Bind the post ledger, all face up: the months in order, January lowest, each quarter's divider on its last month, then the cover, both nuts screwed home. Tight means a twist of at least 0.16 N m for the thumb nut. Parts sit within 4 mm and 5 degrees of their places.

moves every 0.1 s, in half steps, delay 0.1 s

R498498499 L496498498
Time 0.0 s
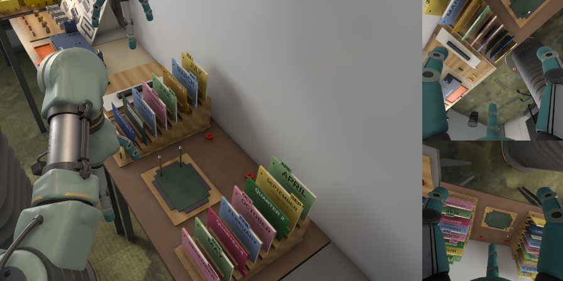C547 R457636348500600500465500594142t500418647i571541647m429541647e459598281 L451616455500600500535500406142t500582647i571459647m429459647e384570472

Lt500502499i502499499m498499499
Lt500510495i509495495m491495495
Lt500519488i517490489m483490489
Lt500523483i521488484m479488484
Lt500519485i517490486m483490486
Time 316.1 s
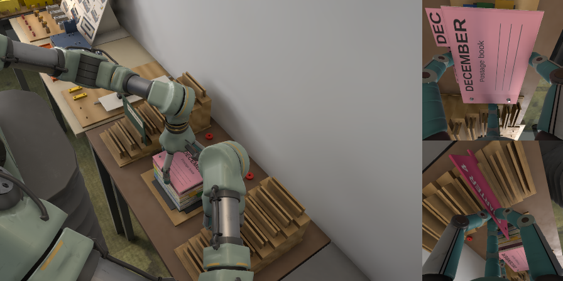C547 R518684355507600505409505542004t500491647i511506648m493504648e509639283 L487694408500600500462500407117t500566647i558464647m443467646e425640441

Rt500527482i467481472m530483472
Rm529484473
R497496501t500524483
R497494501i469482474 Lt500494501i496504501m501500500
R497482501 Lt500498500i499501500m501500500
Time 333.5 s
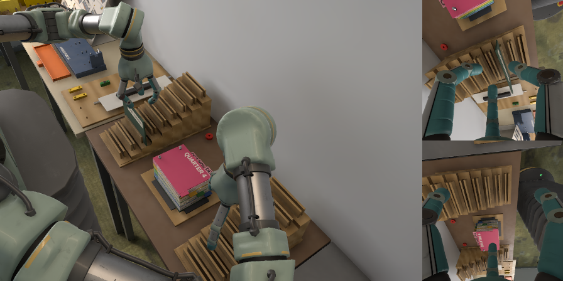C547 R520654343500600500400500500142t500421646i568539646m432539646e519615276 L458663444505600504426507433043t500536647i523487647m477487647e393626468

L438538572503516499500t500497499i495503498m506503498e416546489
L451548554503512499500t500490496i485509493m516509493
L471546532t500496499i497502499m503502499
L483538516t500488496i491505495m510506495
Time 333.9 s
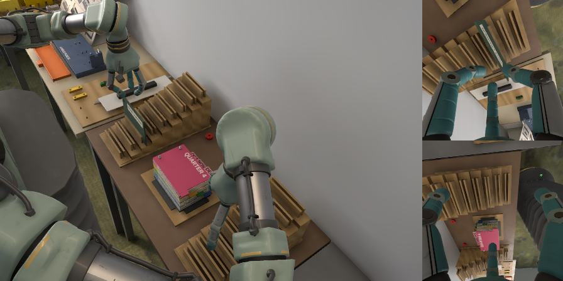C547 R520654343500600500400500500142t500421646i568539646m432539646e519615276 L448667454507600505420508441029t500526646i518490646m482489646e379632468

L493524505t500502502i508495503m492496503
Lt500503502i507496503m493496503
Lt500505503
hold
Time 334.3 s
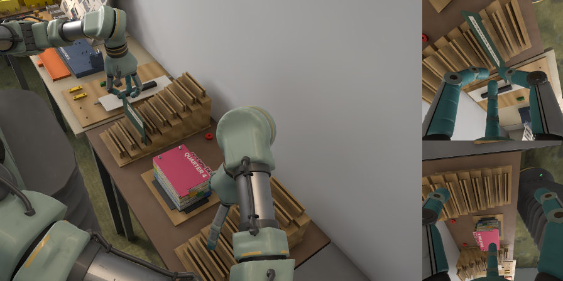C547 R520654343500600500400500500142t500421646i568539646m432539646e519615276 L446673458507600505418509443021t500521646i515491645m485491645e376636466

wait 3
L499498497
L502498496
hold
hold
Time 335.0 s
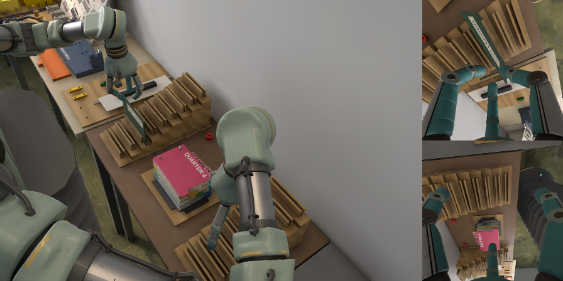C547 R520654343500600500400500500142t500421646i568539646m432539646e519615276 L446673458507600505419509443028t500522647i519489646m481489647e376636466

hold
hold
L498510499
L498526499
L498542499e498542472
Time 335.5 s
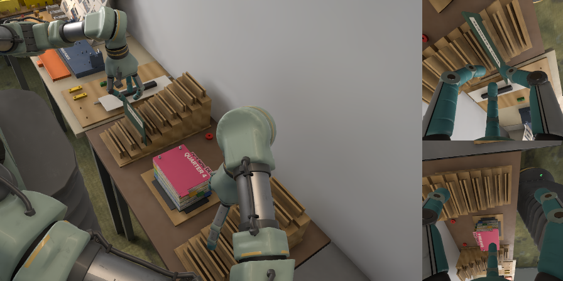C547 R520654343500600500400500500142t500421646i568539646m432539646e519615276 L446674457507600505419509443028t500522647i519489646m481489647e376636466

L498548499e498548468
L496544498
L496536498
hold
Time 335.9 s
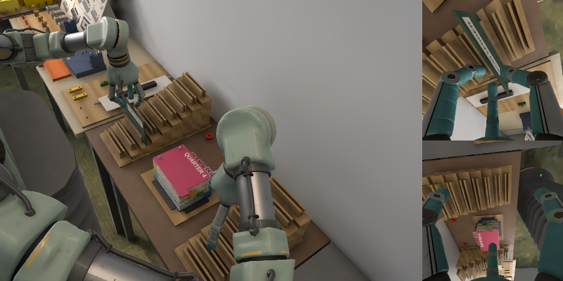C547 R520654343500600500400500500142t500421646i568539646m432539646e519615276 L446681457507600505419509443028t500522647i519489646m481489647e375642462

L498510499
hold
hold
hold
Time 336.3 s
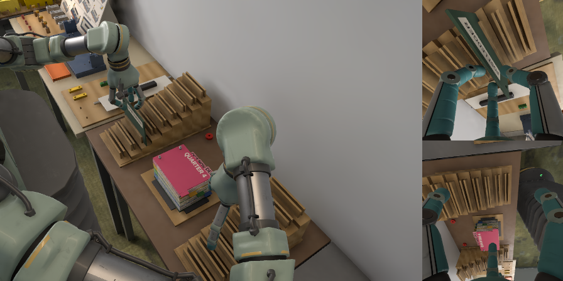C547 R520654343500600500400500500142t500421646i568539646m432539646e519615276 L446683457507600505419509443028t500522647i519489646m481489647e375644460

hold
Lt500495500i496502500m504502500
R497496501
R496496503 Lt500494500i496502500m504502500
Lt500495500i496503500m504503500
R496498503 Lt500495500i496503500m504503500
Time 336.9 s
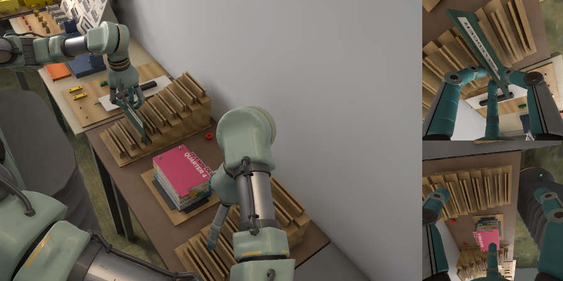C547 R520654344500600500400500500142t500421646i568539646m432539646e519615276 L446683457507600505419509443019t500517647i515491647m485491647e375645460

R496498503 Lt500495500i496503500m505503500
R496498503 Lt500495500i495502500m505502500
R496498503 Lt500494500i495502500m505502500
R496496503 Lt500500499i495503500m505503500
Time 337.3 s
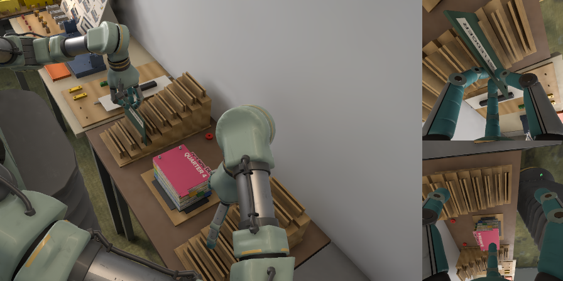C547 R520654344500600500400500500142t500421646i568539646m432539646e519615277 L446683457507600505419509443010t500512647i512494647m489494647e375645460

R496498503 Lt500501499i495504499m506504499
R494496504 Li494504499
Lt500486494i488508491m512508491
R494498504 L498496499t500476488i477513481m523514481
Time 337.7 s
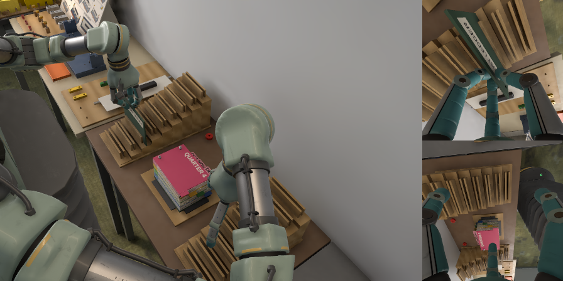C547 R520654345500600500400500500142t500421646i568539646m432539646e519615277 L446683457507600505419509443004t500513647i508495647m493495648e375645460

R494498504501498498500 L499492497t500470481i470517471m530518471
R489496513504492496500 L499474497t500472482i471518473m529518473
R480494522511484492500 L499452497
R465490543521472484500 L505418489
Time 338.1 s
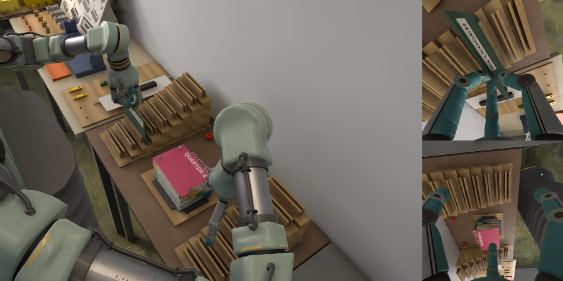C547 R519654345500600500400500499142t500421646i568539646m432539646e519615278 L446683457507600505419509443000t500509646i505495646m495495646e375644461

R449488562531460478500 L514390480498502499500e538416550
R438484579537450471500 L528366462498500499500e562394555
R432484587540444469500 L538356445496498500500e581382549
R430484592543440468500 L555370429490488502500e598388536
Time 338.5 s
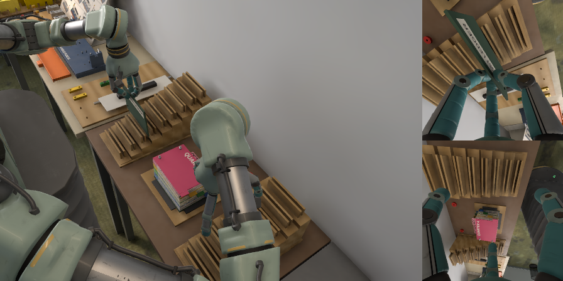C547 R513653354509599514402511482142t500421646i568539646m432539646e518621281 L448669455507600505418509443000t500509646i505495646m495495646e379633468

R428484596543440468500e451612572 L569394416481476502500e608406516
R426484599545440469500e434624579 L582434411471460504500e608446493
R426484599545440469500e415634585 L589466410462448504500
R426484599546440467500e392640587 L583488423455440505500
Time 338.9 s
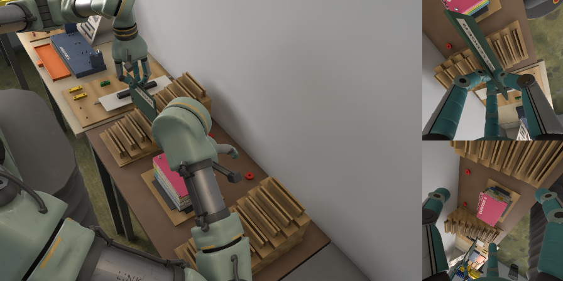C547 R503650369516591539416534458142t500421646i568539646m432539646e512636291 L458652444507600499424504435000t500509646i505495646m495495646e394617472

R426484599544442466500e370642592 L571498437452436503500
R430488601543444468500 L556502454450434502500
R435494599540446469500 L546504465450432502500
R450508596537450471500e337604573 L538504472452432503500
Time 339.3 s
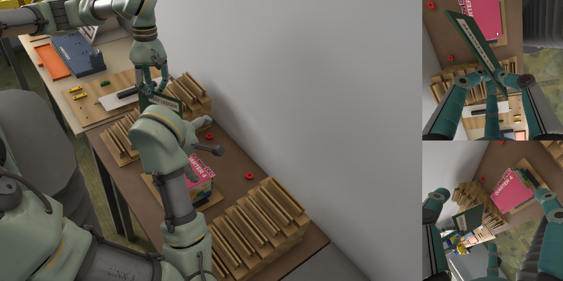C547 R492648386514576563439557445142t500421646i568539646m432539646e496656305 L470651432508597477449484416000t500509646i505495646m495495646e403619468

R465522592533456474500 L535504475452432503500
R482534585529464477500 L534502477453436504500
R492542579526468479500 L531502478458444504500
R498538562520476483500 L524502483468456502500e487538485
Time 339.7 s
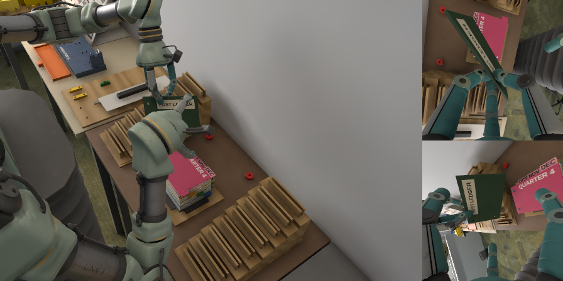C547 R486650401505562578462574444142t500421646i568539646m432539646e473670314 L476652428517589458481461410000t500509646i505495646m495495646e402625466

R499530547515482487500 L515500487478470500500e491530487
R500516527 Le496522489
hold
L500498496
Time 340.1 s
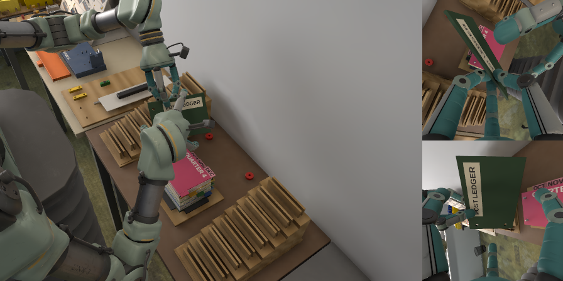C547 R486656410501555584473581447142t500421646i568539646m432539646e464673316 L479652426526582449499448415000t500509646i505495646m495495646e400630464

hold
R499498497
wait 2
R499498497
R500498496
